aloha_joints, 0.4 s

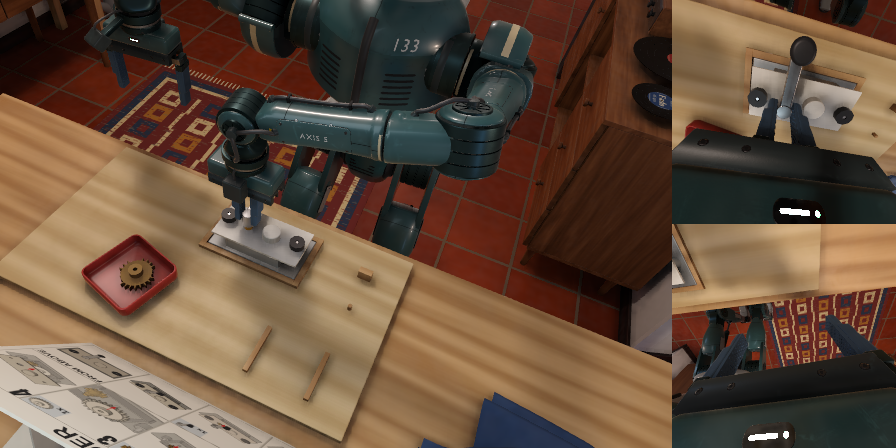R joints 130 83 -102 130 -68 107 44, 293 -330 174, 0 0 -100, 11 -99 0, 110. L joints 106 0 -102 87 107 -80 84, 400 -83 79, 0 0 -100, 0 100 0, 19. Torso joints 359. Base. Camera 875 207 737, -62 -17 -77, -39 91 11
[1.849, 0.001, -1.774, 1.521, 1.861, -1.389, 1.466, 0.17, 2.261, 1.454, -1.788, 2.273, -1.194, 1.874, 0.763, 1.00, 0.359, 0.000, 0.000, 0.000]

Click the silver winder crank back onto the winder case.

[1.845, 0.000, -1.776, 1.519, 1.859, -1.387, 1.466, 0.00, 2.261, 1.454, -1.788, 2.274, -1.194, 1.874, 0.763, 1.00, 0.359, 0.000, 0.000, 0.000]
